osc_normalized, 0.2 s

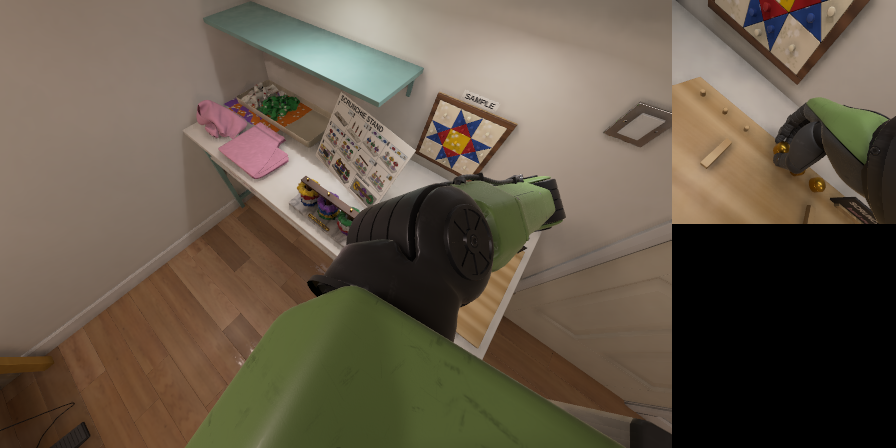R -92 -725 797, 0 1 -100, -1 -100 -1, 14, tips 15 32 124, 24 60 125, 6 60 125, -10 41 58. Base. Head -58 60. Camera 85 -58 1548, 26 -42 -87, -85 -53 0

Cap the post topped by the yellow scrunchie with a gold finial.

[-0.001, -0.004, 0.097, 0.000, 0.000, 0.000, 1.00, -0.001, -0.026, 0.007, 0.002, 0.012, 0.006, 0.000, 0.012, 0.007, 0.000, 0.000, 0.000, 0.000, 0.000, 0.000, 0.000, 0.000]
